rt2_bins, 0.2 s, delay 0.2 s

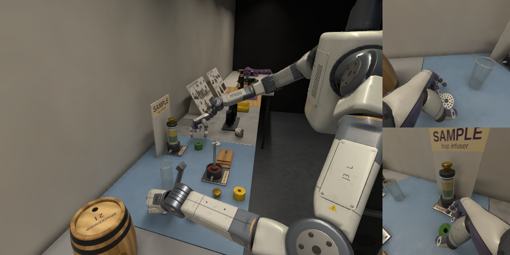R 605 -239 90, -13 60 -79, 98 22 0, 41, tips 15 8 125, 15 85 125, 6 44 74, -10 40 66, -22 39 59. L 584 237 55, 8 -61 -79, -99 -13 0, 41, tips 15 -9 124, 15 -85 126, 7 -44 74, -10 -40 66, -21 -39 60. Base. Camera 283 722 608, 32 -85 -42, -94 -34 -4

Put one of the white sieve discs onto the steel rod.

0 128 128 128 128 128 128 146 128 128 128 128 128 128 128 128 128 128 128 128 128 128 128 128 128 128 128 128 128 147 128 128 128 128 128 128 128 128 128 128 128 128 128 128 128 128 128 128
